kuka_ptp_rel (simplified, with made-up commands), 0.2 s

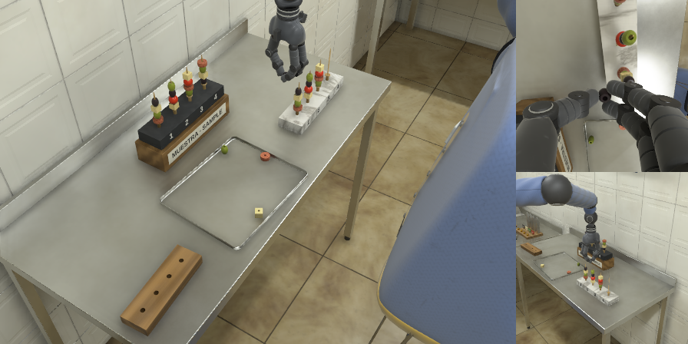R joints 106 56 -122 103 -70 5 -39, 732 -448 176, 0 0 -100, -99 11 0, 6, tips 0 -15 177, 15 15 178, -15 11 178. Torso joints 854. Base. Camera 46 667 1070, 41 -58 -71, -82 -58 0

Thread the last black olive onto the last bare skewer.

PTP_REL {A1 1.66, A2 3.39, A3 -0.74, A4 -1.36, A5 -1.24, A6 0.99, A7 -6.45}
GRIP(0.0)
SET_torso({t1 1.4})
